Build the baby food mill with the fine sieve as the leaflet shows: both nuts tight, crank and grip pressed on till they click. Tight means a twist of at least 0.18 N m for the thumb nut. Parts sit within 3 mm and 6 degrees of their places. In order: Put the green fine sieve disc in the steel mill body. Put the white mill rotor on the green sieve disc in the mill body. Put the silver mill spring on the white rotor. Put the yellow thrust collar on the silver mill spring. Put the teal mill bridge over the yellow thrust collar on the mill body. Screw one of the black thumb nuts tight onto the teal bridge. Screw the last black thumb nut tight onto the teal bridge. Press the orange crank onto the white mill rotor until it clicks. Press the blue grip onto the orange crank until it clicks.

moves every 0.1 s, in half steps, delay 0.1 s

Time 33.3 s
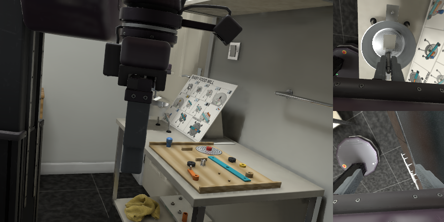C510 R495527344500600500503500400110e441410325 L494542615500600499590500543009e441444573

L499534496
L499532496
L500532498
L498532498
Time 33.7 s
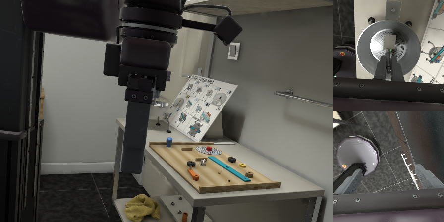C510 R495527344500600500503500400110e441410325 L495550614500600500590500543009e443445573

L497530497
L498524498
L498514498
hold
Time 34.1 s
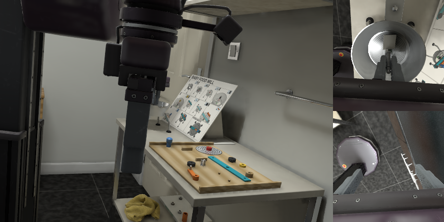C510 R495527344500600500503500400110e441410325 L494557614500600500590500543009e446446574

hold
L498498498
hold
L498498498500500500509
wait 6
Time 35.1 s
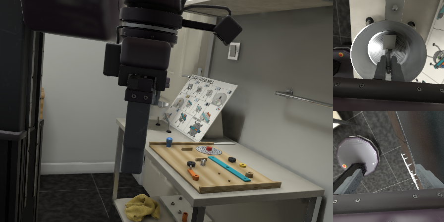C510 R495527344500600500503500400110e441410325 L494557614500600500590500543012e446447574

hold
L500484498
L500460498
L501434494
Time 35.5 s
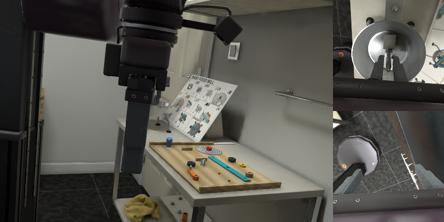C510 R495527344500600500503500400110e441410325 L494554614500600500590500543018e446446574

L501416487e468490495
L512430464498500500513
L527470432
L537502409
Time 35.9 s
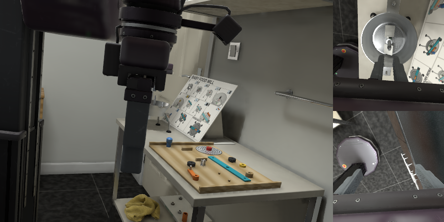C510 R495527344500600500503500400110e441409325 L497540609501600500590500543018e439444572

L540516405
L538522405
L536524406
L534526406
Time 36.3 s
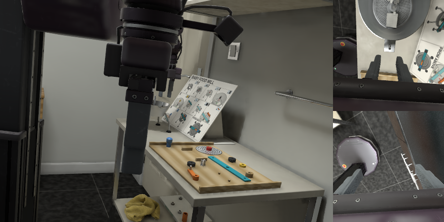C510 R495527344500600500503500400110e441409325 L506544588500600499590500543031e440444573

L536528406
L536528408
L539528409
L539528409
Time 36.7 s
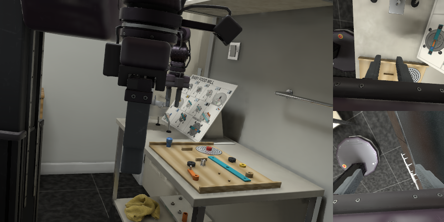C510 R495527344500600500503500400110e441409325 L515550568500600499590500543031e448447574

L536528408
L536526408
L536528408
L534528408
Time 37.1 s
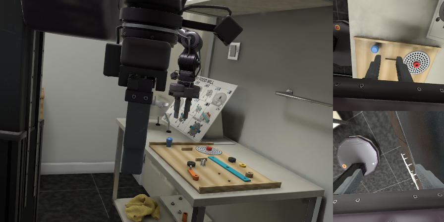C510 R495527343500600500503500400110e441409325 L524557548500600499590500543031e461453574

L536528408e581532477
L537528409
L539526411
L535528410500502500500
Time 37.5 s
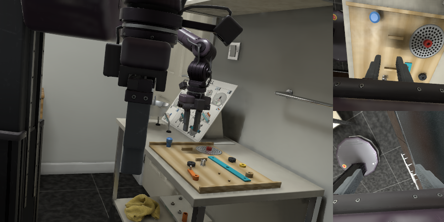C510 R495527343500600500503500400110e441409325 L533564527500600499590500543031e478460569

L535526412
L531524421
L526520433
L519516448e541516464
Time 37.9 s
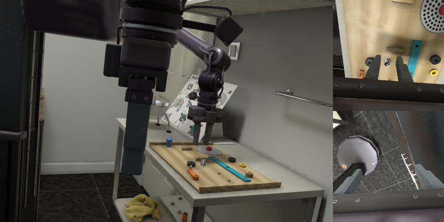C510 R495527343500600500503500400110e441409325 L541570509500600500591500542031e494469560

L514510464e531508472
L508506480
L500502492
hold
